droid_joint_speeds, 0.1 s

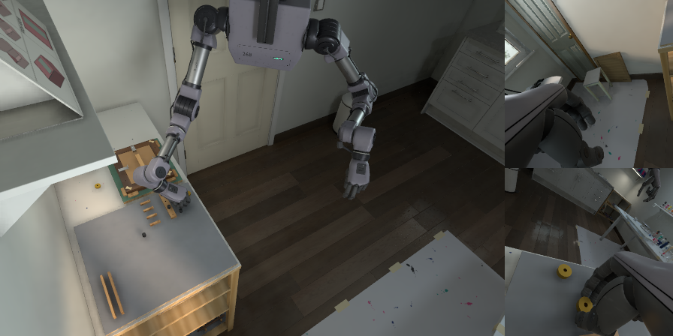R joints 25 10 54 46 -92 -109, 462 -266 24, 0 3 -100, -17 98 3, 19, tips 15 26 125, 22 62 125, 5 59 126, -11 40 66, -27 38 59. L joints -20 42 122 25 -59 24, 402 401 202, 1 -1 -100, -100 1 -1, 34, tips 15 -23 124, 23 -71 125, 5 -71 125, -11 -40 66, -27 -38 60. Torso joints 709. Base. Camera 1228 66 1142, -68 -4 -73, -14 99 8

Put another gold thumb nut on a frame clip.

[-0.04, 0.00, 0.11, 0.00, -0.05, 0.06, 0.97, 0.011, 0.047, -0.012, -0.010, -0.018, -0.006, 0.000, -0.013, -0.002, 0.000, 0.003, -0.028, 0.000, 0.000, -0.020, 0.00, 0.00, 0.00, 0.00, 0.00, 0.00, 0.65, 0.000, 0.000, 0.000, 0.000, 0.000, 0.000, 0.000, 0.000, 0.000, 0.000, 0.000, 0.000, 0.000, 0.000, 0.000, 0.000, 0.000, 0.000, 0.00]
